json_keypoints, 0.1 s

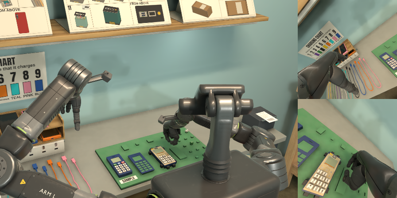R 515 -218 52, -14 -4 -99, 99 -6 -14, 1, tips 18 35 106, 18 59 108, 7 43 75, -10 40 66, -21 39 60. L 480 216 304, 0 0 -100, -100 0 0, 96, tips 15 12 123, 21 -106 124, 4 -106 125, -13 -107 122, -28 -104 102. Base. Camera -423 478 864, 76 -46 -46, -49 -87 6
{"right": {"points": [532.3, -213.6, 170.9, 505.0, -217.6, 53.6, 525.9, -218.8, 50.7], "thumb": [17.7, 34.8, 106.0], "index": [18.2, 58.8, 108.0], "middle": [6.6, 43.1, 74.5], "ring": [-9.6, 40.3, 66.0], "little": [-21.4, 38.9, 59.7]}, "left": {"points": [479.7, 215.8, 423.6, 421.8, 215.9, 303.5, 537.8, 215.9, 303.6], "thumb": [15.0, 12.0, 123.1], "index": [21.1, -105.7, 124.2], "middle": [4.0, -106.2, 125.3], "ring": [-12.6, -106.9, 121.5], "little": [-28.1, -104.4, 102.2]}, "base": [0.0, 0.0, 0.000]}

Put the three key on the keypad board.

{"right": {"points": [554.8, -260.1, 172.2, 532.3, -262.7, 53.9, 553.3, -263.9, 51.8], "thumb": [17.8, 34.6, 106.0], "index": [17.9, 58.6, 108.0], "middle": [6.5, 43.1, 74.6], "ring": [-9.7, 40.4, 65.6], "little": [-20.8, 38.9, 58.9]}, "left": {"points": [479.9, 215.8, 423.5, 421.9, 215.9, 303.5, 537.9, 216.0, 303.5]}, "base": [-0.1, -0.1, 0.000]}
